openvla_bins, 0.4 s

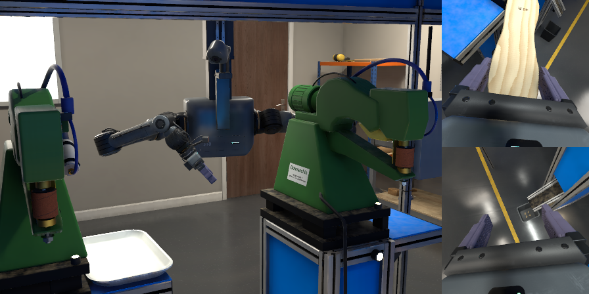R -42 119 1961, 64 72 25, 17 18 -97, 94. L 452 104 1991, -44 79 -44, -79 -10 60, 87. Base. Camera 1559, -1 -98 -18

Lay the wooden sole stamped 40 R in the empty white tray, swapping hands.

128 128 128 128 128 128 255 46 146 152 128 181 137 209 128 128 128
